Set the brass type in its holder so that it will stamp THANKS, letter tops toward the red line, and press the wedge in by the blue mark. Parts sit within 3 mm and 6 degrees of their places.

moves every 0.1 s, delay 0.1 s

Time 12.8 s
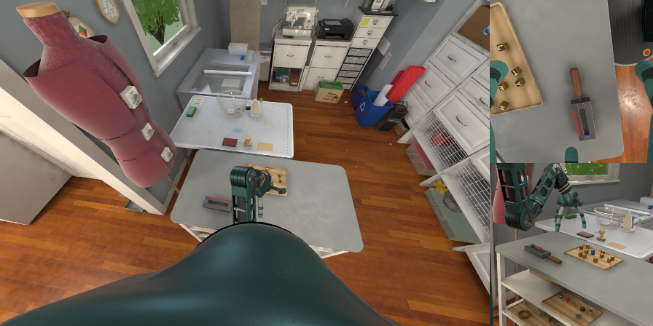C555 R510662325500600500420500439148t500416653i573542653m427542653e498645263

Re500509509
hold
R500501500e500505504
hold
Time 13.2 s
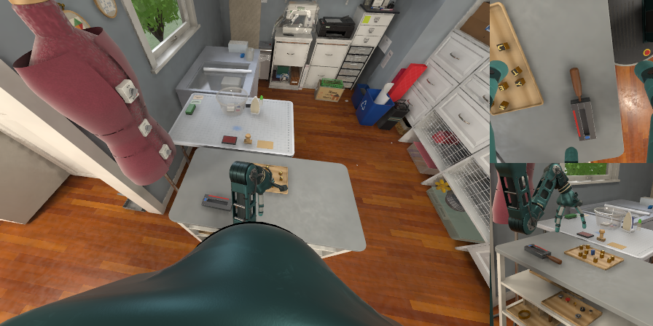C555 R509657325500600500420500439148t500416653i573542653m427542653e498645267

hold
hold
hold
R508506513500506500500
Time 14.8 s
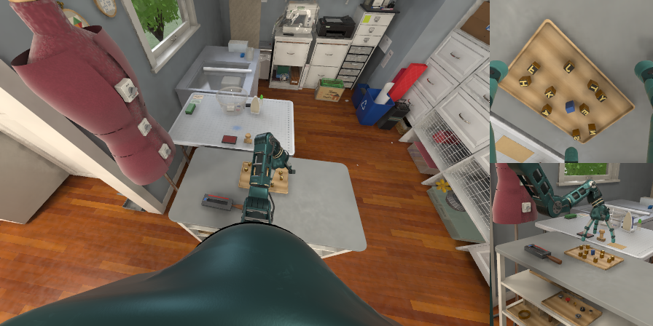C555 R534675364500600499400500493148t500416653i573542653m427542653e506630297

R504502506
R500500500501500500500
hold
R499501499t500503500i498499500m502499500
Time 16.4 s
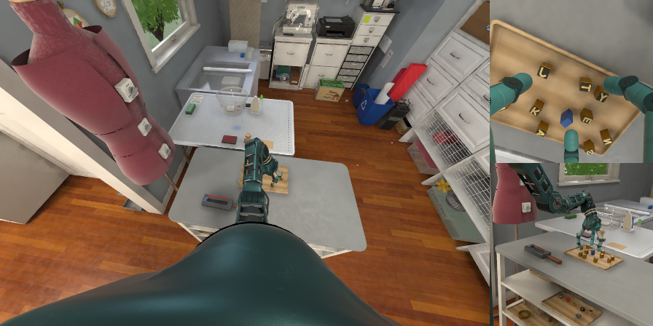C555 R523689363500600500403500524085t500444653i541524653m459524653e502627301

R488511497500507500500t500508500i489494500m511494500
R488510497500507501500t500511500i489494500m511494500
R493505499t500512500i489493500m511493500
R498502499500501500500t500512500i490494500m510494500
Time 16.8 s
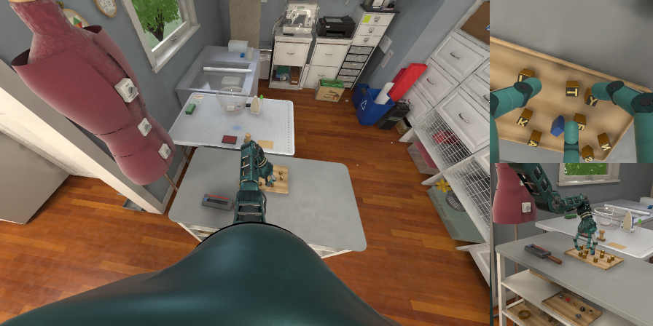C555 R518693362500600501406500534057t500456653i529516653m471517653e500627302

R500500500t500513499i494497499m506497499
Rt500513499i496498499m504498499
Rt500502499i497498499m503498499
Rt500505498i489494496m511494496
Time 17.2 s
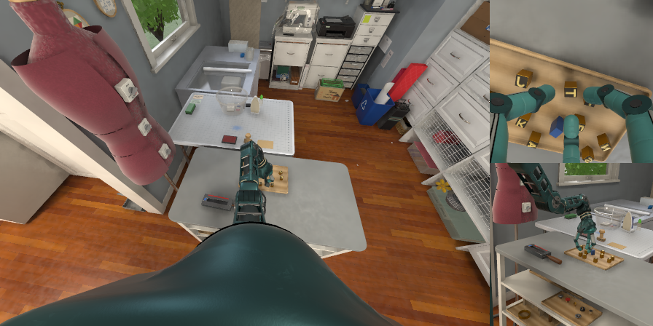C555 R518693362500600501406500534034t500472652i520512652m479512652e500627302

Rt500501500i500500501m501500500
Rt500503501i502501501
Rt500502501i505503502m495503502
Rt500504500
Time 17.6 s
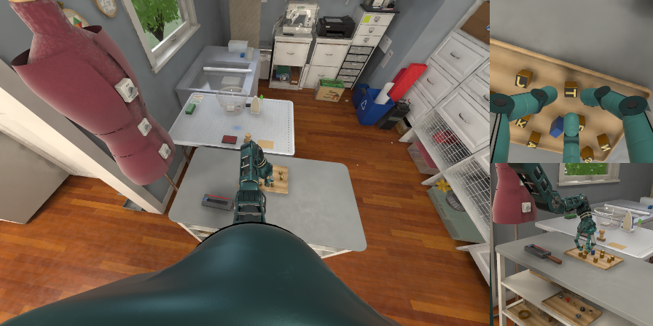C555 R518693362500600501406500534030t500473652i519511652m482511652e500627302

Rt500507497i490494495m510494495
Rt500500501i501500500m499500500
Rt500499501
Rt500497501i507504502m493504502
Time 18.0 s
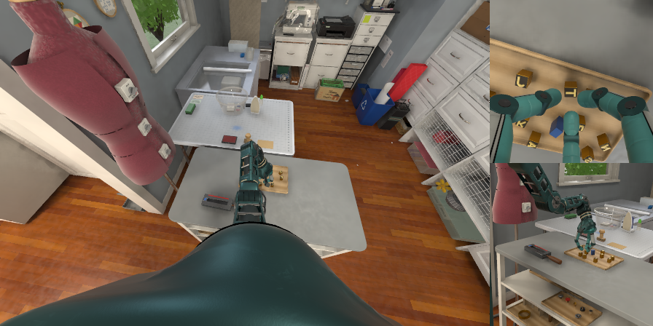C555 R518693362500600501406500534027t500476652i518510652m482510651e500627302

R500502500t500495500i507504501m493504501
R501505501499501500500
R501507502
R500507502500501501500
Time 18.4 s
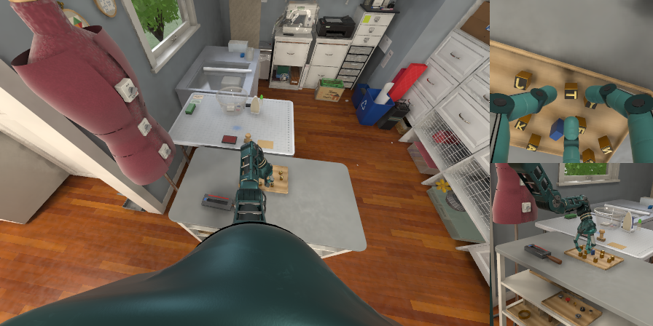C555 R518695362500600500406500535039t500472652i524514653m476514652e500626303

R499507501
R500507500
R500508500
R500508500
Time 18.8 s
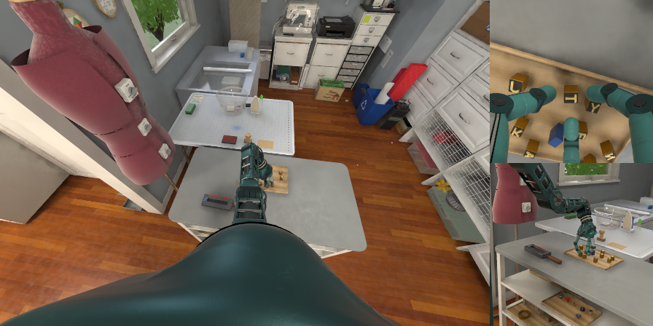C555 R518699362499600500407499536041t500471652i525514653m475514652e500624305

R501508500
R501508500
R501506500
hold
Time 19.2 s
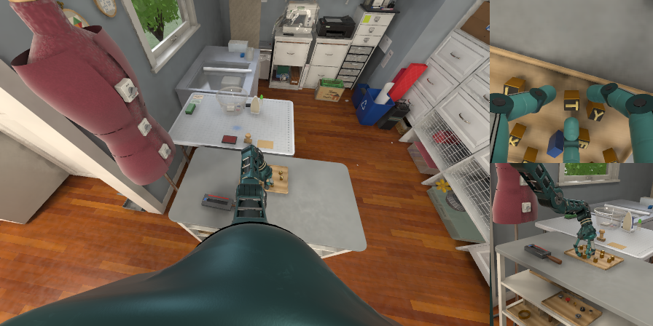C555 R518702362499600500407499536041t500471652i525514653m475514652e500623306

hold
Rt500501500i499499500m501500500
Rt500505500i495497500m504498500
hold
Rt500505500i495497500m504498500
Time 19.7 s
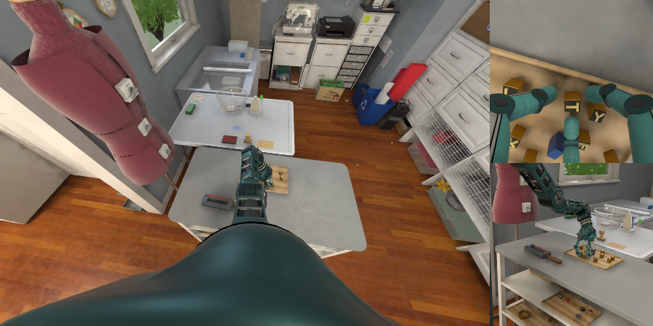C555 R518702362499600500407499536035t500474652i522513653m477513652e501623306

Rt500505500i495497500m504498500
Rt500505500i495497500m504498500
Rt500505500i495497500m504498500
Rt500505500i495497500m504498500
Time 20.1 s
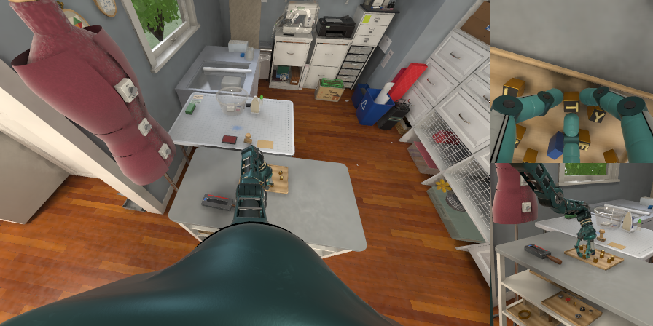C555 R518702362499600500407499536024t500481652i517510653m482511652e501623306

Rt500499500i499499499m504498500
Rt500499500m504498500
Rm504497500
Rm504497500
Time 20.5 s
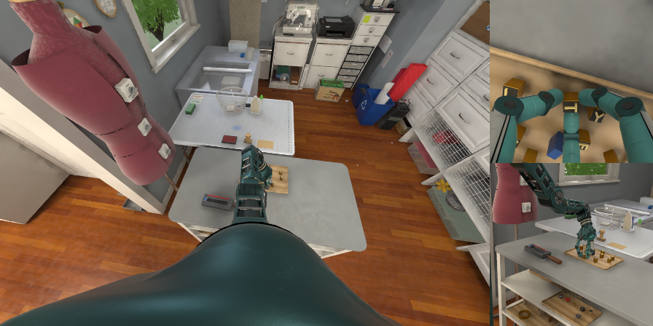C555 R518702362499600500407499536020t500480653i516509653m486508653e501623306

Rm505497500
Rt500504498i496498498m503498498
Rt500508497i492495496m506497496
Rt500509496i490494495m507496495
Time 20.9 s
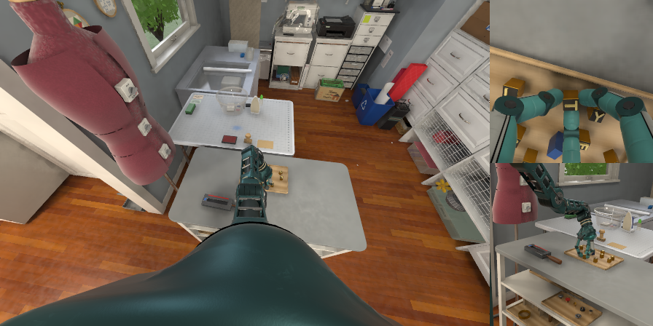C555 R518702362499600500407499536016t500481652i515509652m489506652e501623306

R500497500
R500490500e499491500
R500483500i491494495e499481501
R500477500i491494495e499478500
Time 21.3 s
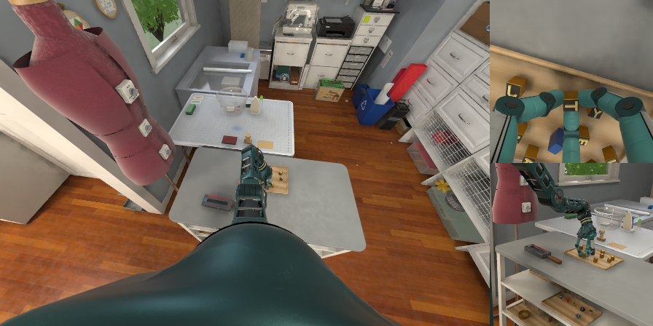C555 R518702362499600500407499536015t500482652i515508652m490506651e501624306

R500473499e499481497
R500474499e499481498
R500477500e500479500
R500479500i491494496e500478501
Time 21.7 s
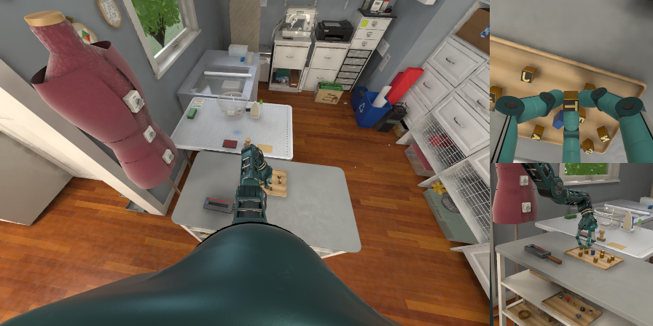C555 R518700362499600500407499536014t500482652i514508652m490506651e501625305

R500478500i491493496e500478501
R500479500i491493496m506497497e500478501
R500482500i491493495e500477502
R500489500i491493495e500480504
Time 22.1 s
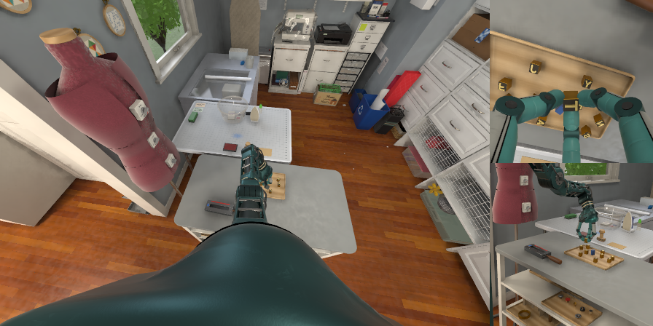C555 R518701362499600500407499536014t500482652i514508652m490506651e501625305

Ri491493495
Ri492493495
Ri492493495m506497497
Ri492493495m506497497
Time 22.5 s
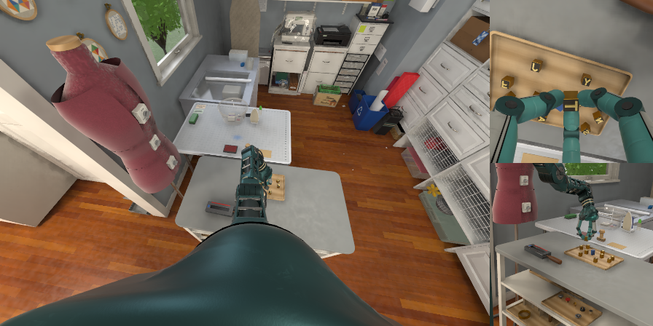C555 R518702362499600500407499536014t500482652i514508652m490506651e501623306

Ri492493495
R498500498501503500500i492492495
R493501495504508502500i492492495
R490502493507511504500i492492495m505497497
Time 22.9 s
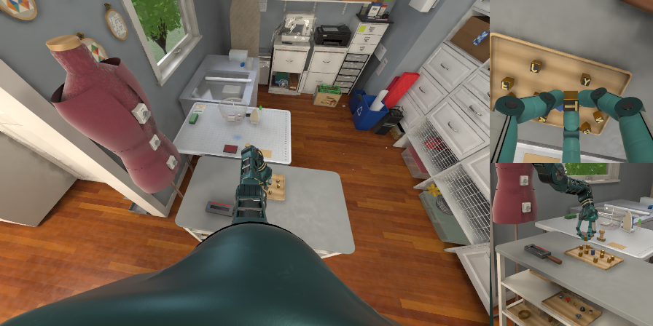C555 R518702362499600501408498539014t500482652i514508652m490506651e500623305

R489502491508513505500i491492495
R488502491507514505500i491492495
R488503491506514505500i491492495
R488503491506514505500i491492495
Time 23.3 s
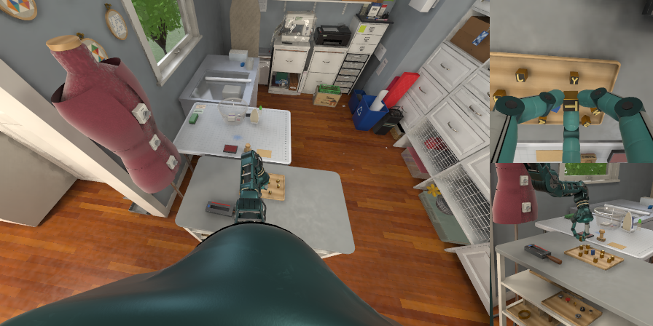C555 R512703358493599515420486558014t500482652i514508652m490506651e500632295

R488502492505514505500i491492495
R488502493504514504500i491492495
R488503492504514504500i491492495m505498498
R488503492504515505500i491492495
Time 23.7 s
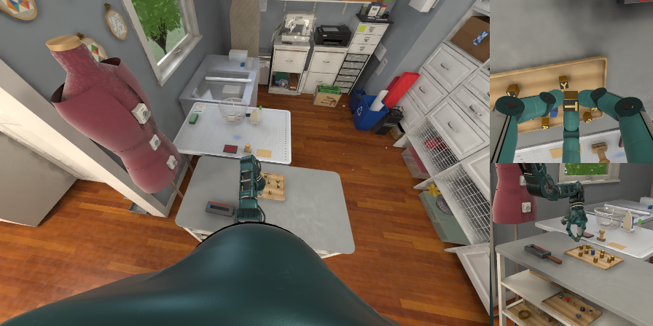C555 R506705354491597524435476572014t500482652i514508652m490506651e499636288

R487503492504515505500i491491495
R487503492503515504500i491491495
R488503492502515504500t501508497i491491495
R488503493501515504500i491491494
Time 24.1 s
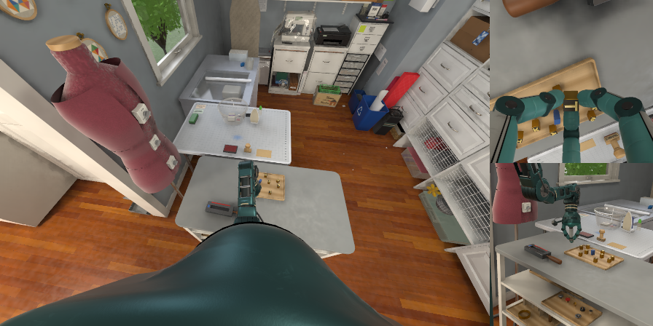C555 R502706352491595530453469583015t500482652i514508652m490506652e499638284

R488503493501515504500i491491494
R488503493501515504500t501508496i491491494
R488503492500515504500t501508496i491491494
R487502492499515504500t501508496i491491494
